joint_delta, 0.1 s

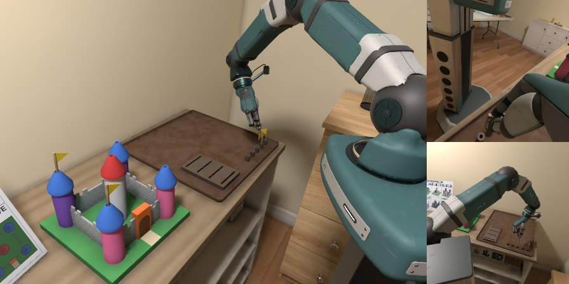R joints 66 61 72 87 -137, 218 -433 111, -45 -1 -89, 15 98 -9, 0, tips 15 38 125, 17 51 125, 7 44 70. Torso joints 741. Base. Camera 402 454 557, -4 -86 -51, -100 -1 9

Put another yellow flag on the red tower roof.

R489485520484527500t500505499i500499499m500500500 B500500500
